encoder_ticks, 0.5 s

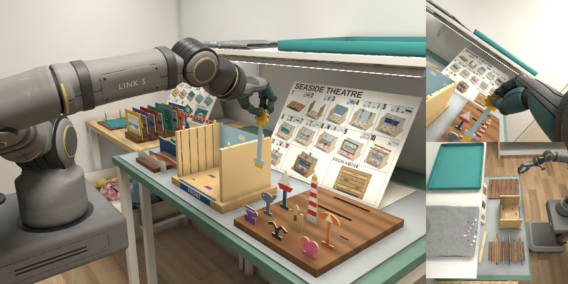R joints 126 69 109 117 -45 35 -4, 424 -217 276, 42 22 -88, 91 -10 41, 0, tips 15 45 99, 18 54 106, 4 55 106. Torso joints 519. Base. Camera -68 -765 445, 55 79 -29, 82 -58 -2
3480,2832,3293,3383,1536,2450,2007,0,15,45,99,18,54,106,4,55,106,519,0,0,2048

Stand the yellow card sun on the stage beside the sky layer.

3479,2831,3293,3382,1536,2449,2008,0,15,52,95,18,46,103,4,52,105,519,-34,18,2048
